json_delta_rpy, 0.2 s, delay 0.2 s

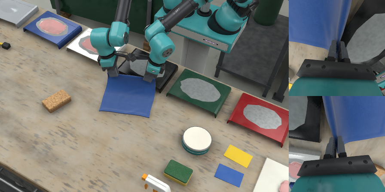R 772 -122 946, -3 27 -96, 93 35 7, 9. L 718 23 946, 14 -22 -96, -94 -34 -6, 9. Camera 1755 519 2131, -59 -29 -75, -48 87 4

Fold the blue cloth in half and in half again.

{"right": {"position": {"x": 8.0, "y": 4.5, "z": 6.7}, "rotation": {"roll": 0.5, "pitch": -0.8, "yaw": 0.0}, "grip": 0.08}, "left": {"position": {"x": 8.0, "y": 3.9, "z": 6.9}}}
